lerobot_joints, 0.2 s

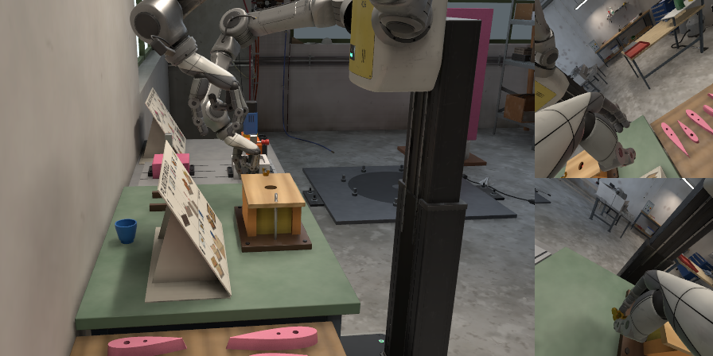R joints 71 46 -118 86 -57 58 41, 411 -217 902, 1 0 -100, -98 18 -1, 4, tips 16 36 134, 17 64 136, 7 48 72, -11 45 63. L joints 106 69 -120 97 134 -92 -148, 526 410 1204, 0 0 -100, 100 3 0, 36, tips 14 -25 134, 25 -77 136, 7 -77 135, -11 -44 71. Torso joints 923. Base. Camera 564 1466 1448, -12 -94 -31, -99 13 1
{"right_j1.pos": 70.7, "right_j2.pos": 46.5, "right_j3.pos": -118.3, "right_j4.pos": 86.2, "right_j5.pos": -56.6, "right_j6.pos": 58.3, "right_j7.pos": 41.5, "right_grip.pos": 4, "right_thumb_x.pos": 16.1, "right_thumb_y.pos": 35.7, "right_thumb_z.pos": 134.0, "right_index_x.pos": 17.1, "right_index_y.pos": 63.7, "right_index_z.pos": 135.7, "right_middle_x.pos": 7.0, "right_middle_y.pos": 47.6, "right_middle_z.pos": 71.7, "right_ring_x.pos": -10.8, "right_ring_y.pos": 44.7, "right_ring_z.pos": 63.0, "left_j1.pos": 106.5, "left_j2.pos": 69.1, "left_j3.pos": -120.0, "left_j4.pos": 96.7, "left_j5.pos": 133.9, "left_j6.pos": -92.4, "left_j7.pos": -148.1, "left_grip.pos": 35, "left_thumb_x.pos": 14.3, "left_thumb_y.pos": -24.6, "left_thumb_z.pos": 133.9, "left_index_x.pos": 25.2, "left_index_y.pos": -77.1, "left_index_z.pos": 135.8, "left_middle_x.pos": 7.0, "left_middle_y.pos": -77.1, "left_middle_z.pos": 135.3, "left_ring_x.pos": -10.8, "left_ring_y.pos": -43.6, "left_ring_z.pos": 71.4, "t1.pos": 922.7, "forward.pos": 0.0, "left.pos": 0.0, "turn_left.pos": 0.0}

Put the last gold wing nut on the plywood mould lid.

{"right_j1.pos": 74.6, "right_j2.pos": 50.3, "right_j3.pos": -117.0, "right_j4.pos": 92.8, "right_j5.pos": -54.7, "right_j6.pos": 58.7, "right_j7.pos": 48.1, "right_grip.pos": 0, "right_thumb_x.pos": 17.1, "right_thumb_y.pos": 47.7, "right_thumb_z.pos": 130.0, "right_index_x.pos": 19.1, "right_index_y.pos": 50.7, "right_index_z.pos": 130.7, "right_middle_x.pos": 7.0, "right_middle_y.pos": 47.6, "right_middle_z.pos": 68.7, "right_ring_x.pos": -10.8, "right_ring_y.pos": 45.1, "right_ring_z.pos": 61.0, "left_j1.pos": 106.5, "left_j2.pos": 69.1, "left_j3.pos": -120.0, "left_j4.pos": 96.7, "left_j5.pos": 133.9, "left_j6.pos": -92.4, "left_j7.pos": -148.1, "left_grip.pos": 36, "left_thumb_x.pos": 14.2, "left_thumb_y.pos": -23.7, "left_thumb_z.pos": 133.9, "left_index_x.pos": 25.2, "left_index_y.pos": -76.4, "left_index_z.pos": 135.8, "left_middle_x.pos": 7.0, "left_middle_y.pos": -77.2, "left_middle_z.pos": 135.3, "left_ring_x.pos": -10.8, "left_ring_y.pos": -43.8, "left_ring_z.pos": 71.0, "t1.pos": 922.6, "forward.pos": 0.0, "left.pos": 0.1, "turn_left.pos": 0.0}
